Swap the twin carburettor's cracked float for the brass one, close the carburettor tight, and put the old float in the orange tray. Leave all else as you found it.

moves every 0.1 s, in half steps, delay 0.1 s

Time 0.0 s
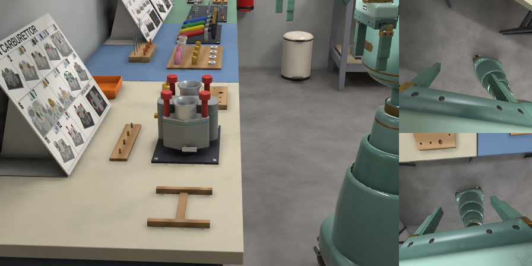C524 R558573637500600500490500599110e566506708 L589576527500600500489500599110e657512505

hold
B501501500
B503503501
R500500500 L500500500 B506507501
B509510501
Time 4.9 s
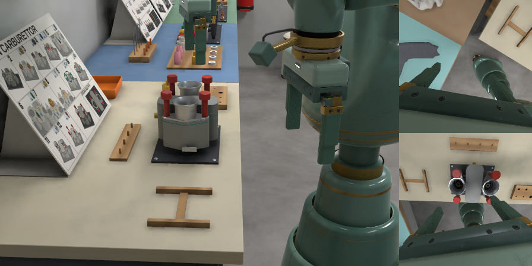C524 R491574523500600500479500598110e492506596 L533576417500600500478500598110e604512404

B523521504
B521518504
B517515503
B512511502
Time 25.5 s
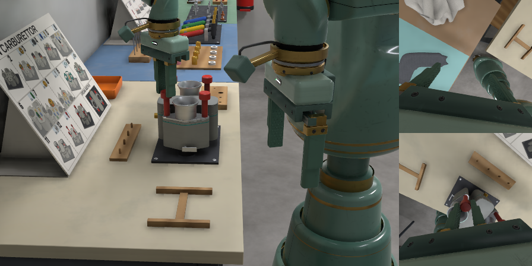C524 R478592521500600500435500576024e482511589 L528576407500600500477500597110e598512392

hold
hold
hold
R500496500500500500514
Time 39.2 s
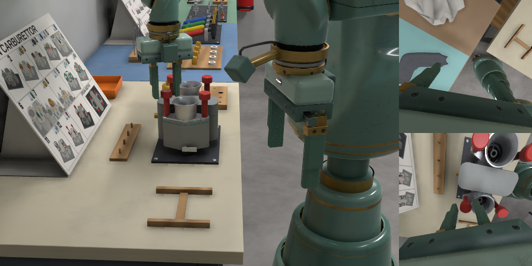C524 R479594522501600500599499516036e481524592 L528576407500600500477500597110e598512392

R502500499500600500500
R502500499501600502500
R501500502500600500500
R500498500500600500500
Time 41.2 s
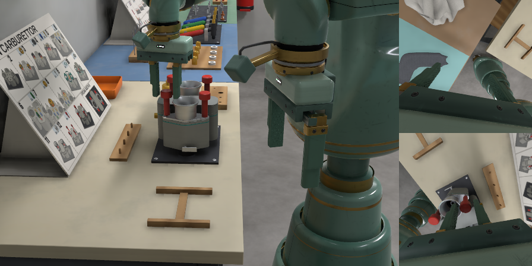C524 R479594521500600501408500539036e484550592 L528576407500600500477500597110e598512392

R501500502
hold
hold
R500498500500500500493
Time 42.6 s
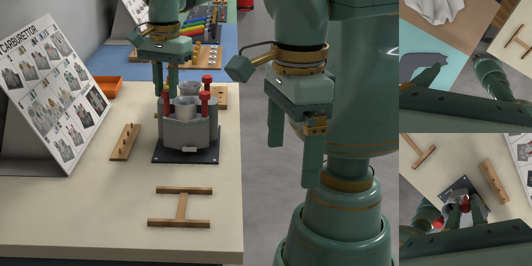C524 R478594522500600500406500535023e484549593 L528576407500600500477500597110e598512392

R501500502500404500500
R500498500500396500500
R500498500500394500500
R500498500501392502500
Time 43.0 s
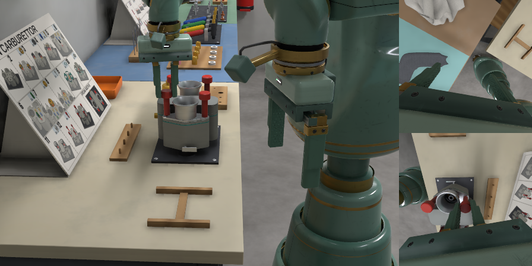C524 R479594521500600500406500466023e483543594 L528576407500600500477500597110e598512392

R500498500501392502500
R500498500501392502500
R500498500500392500500
R500498500500392500500e497478500
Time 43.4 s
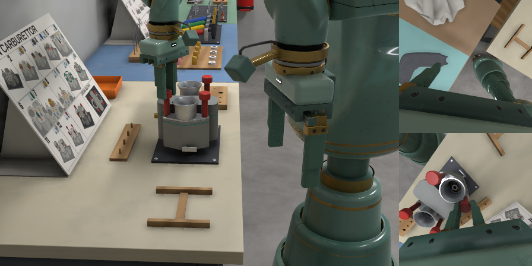C524 R479594521500600500471500404023e481535594 L528576407500600500477500597110e598512392

R500498500498394501500
R499498498498394501500
R499498498498392501500
R499498498498392501500
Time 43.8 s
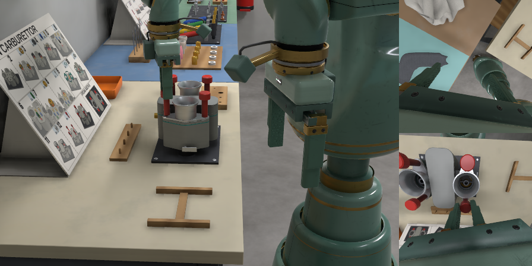C524 R479594521500600500540500408023e481530593 L528576407500600500477500597110e598512392

R500498500498392501500
R500498500498392501500
R500498500500394500500
R502500499500394500500
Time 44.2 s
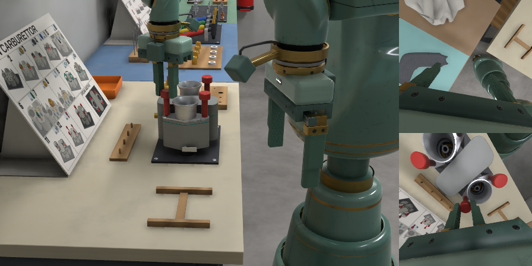C524 R479594522500600500594500466023e481525593 L528576407500600500477500597110e598512392

R502500499500392500500
R502500499500392500500
R502500499500392500500
R502500499500392500500
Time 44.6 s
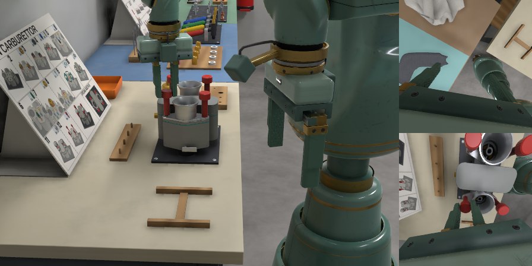C524 R479594522500600500584500554023e481520591 L528576407500600500477500597110e598512392

R502500499500392500500
R502500499500394500500
R503498500500394500500
R503498500500392500500
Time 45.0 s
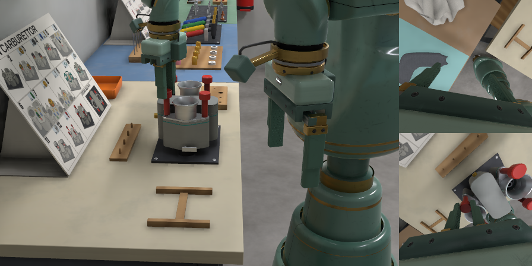C524 R479594522500600500519500598023e481516590 L528576407500600500477500597110e598512392

R503498500500392500500
R503498500500392500500
R503498500500396500500
R503498500500416500500
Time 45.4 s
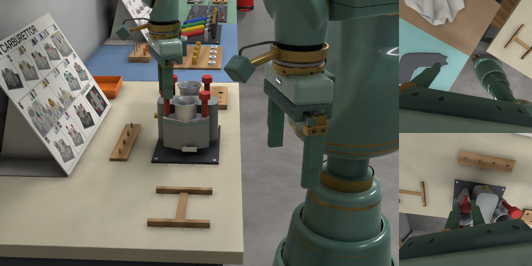C524 R478594522500600500450500587023e482512589 L528576407500600500477500597110e598512392

R503498500500440500500
R503494500500468500500
R503492500
R503490500500498500500
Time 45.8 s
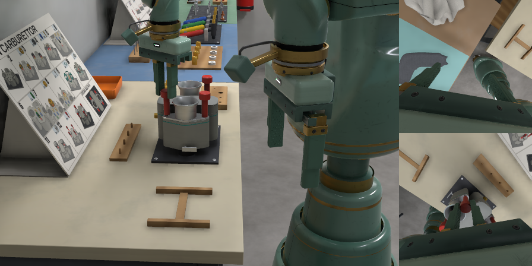C524 R478594522500600500422500562023e482511589 L528576407500600500477500597110e598512392

hold
hold
R503496500500502500515
R503500500500504500512
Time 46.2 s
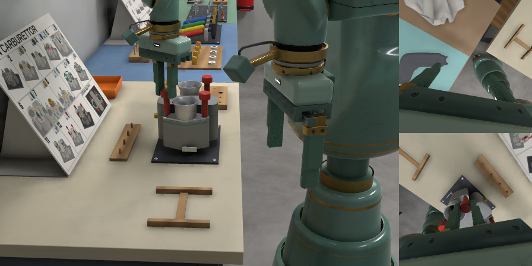C524 R478594522500600500421500562025e482511589 L528576407500600500477500597110e598512392

R501502502500522500500
R498504501500544500500
R498502501500570500500
R500498500500590500500
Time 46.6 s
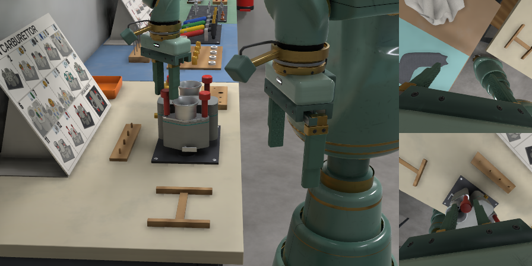C524 R479594522500600500438500578035e482513589 L528576407500600500477500597110e598512392

R500498500500598500500
R501500502500600500500
R500500500500602500500e497522510
R500498500500602500500
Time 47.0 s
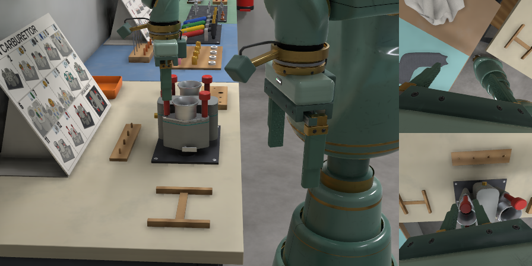C524 R479594522500600500507500600035e481516590 L528576407500600500477500597110e598512392

R501498502500600500500
R503500500498600501500
R502500499498600501500
R501500502500600500500
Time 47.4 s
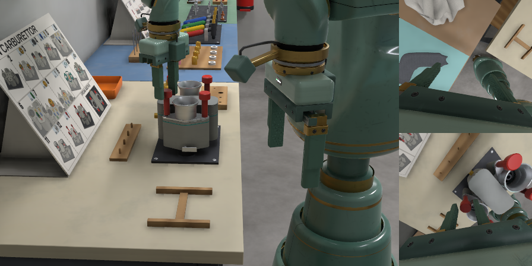C524 R479594521500600500580500559035e481520591 L528576407500600500477500597110e598512392

R501500502500600500500
R501500502500600500500
R500500500500600500500
R500500500500602500500
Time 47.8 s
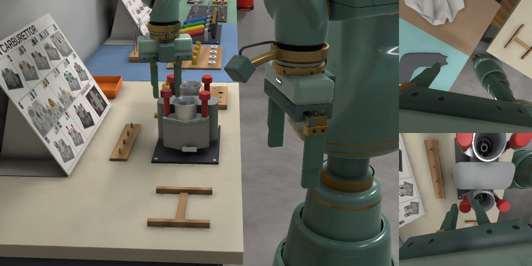C524 R479594521500600500600500497035e481524592 L528576407500600500477500597110e598512392

R500500500500602500500
R500498500500600500500
R500498500501600502500
R503500500501600502500
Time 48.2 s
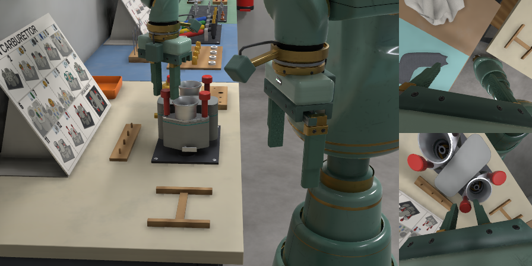C524 R479594521500600500563500422035e481528593 L528576407500600500477500597110e598512392

R502500499500600500500
R501500502500600500500
R500500503500600500500e502532503
R500500500500600500500
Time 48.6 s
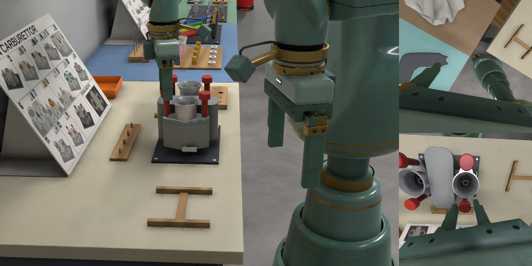C524 R479594521500600500502500400035e481534594 L528576407500600500477500597110e598512392

R500500500500600500500
R500498500501600502500
R500498500501600502500
R500500500500600500500
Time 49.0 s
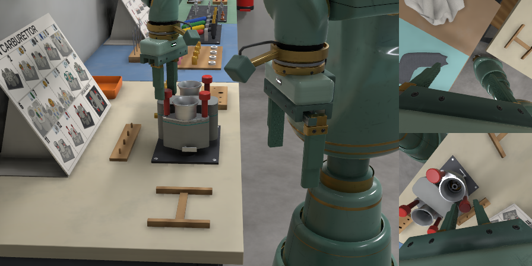C524 R478594521500600500425500433035e482540594 L528576407500600500477500597110e598512392

R503502500500600500500
R503500500500600500500
R500500500500600500500
R500500500500598500500
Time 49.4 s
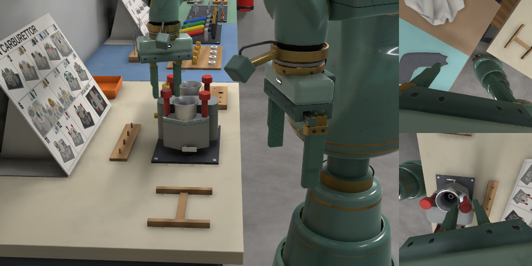C524 R478594521500600500400500503035e483546593 L528576407500600500477500597110e598512392

R501500502500580500500
R501500502500556500500
R500500500500530500500
hold
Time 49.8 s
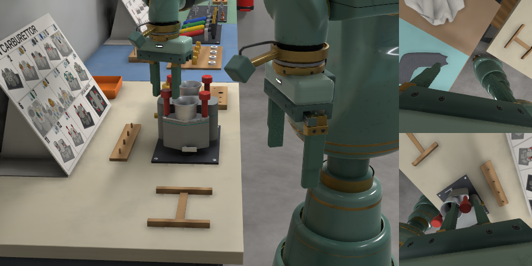C524 R478594522500600500412500547035e484550593 L528576407500600500477500597110e598512392

hold
R501498502500498500493
hold
hold
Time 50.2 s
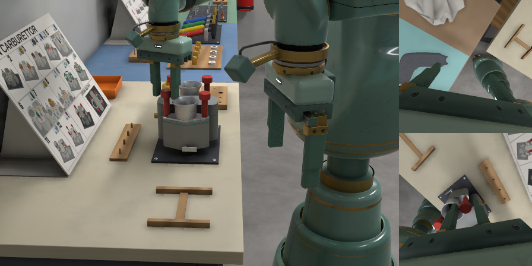C524 R478594522500600500411500547028e484550593 L528576407500600500477500597110e598512392

R500500500500500500493
hold
R500500500500500500493
hold
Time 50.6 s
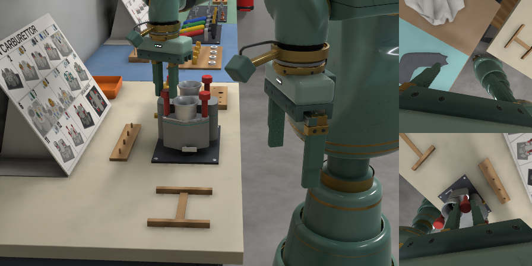C524 R478594522500600500412500547023e484550593 L528576407500600500477500597110e598512392

hold
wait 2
R500500500500478500500
R500500500500452500500
R500500500500424500500
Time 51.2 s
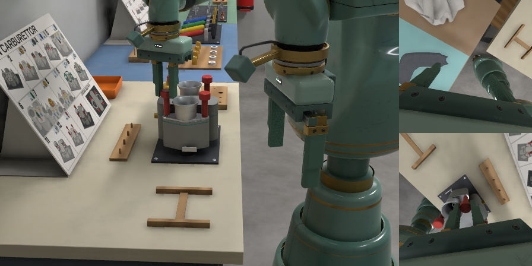C524 R478594522500600500407500536023e484548593 L528576407500600500477500597110e598512392

R500498500500404500500
R500498500500394500500
R500498500501392502500
R500498500501394502500
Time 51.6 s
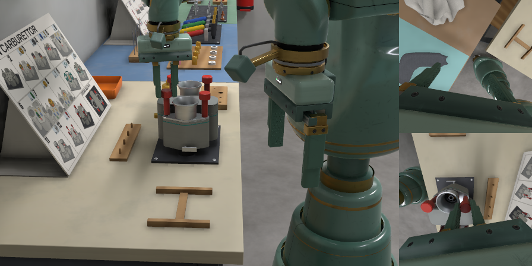C524 R478594521500600500406500465023e482542594 L528576407500600500477500597110e598512392

R500498500500394500500
R500498500498392501500e497478500
R500498500498392501500
R499498498500394500500
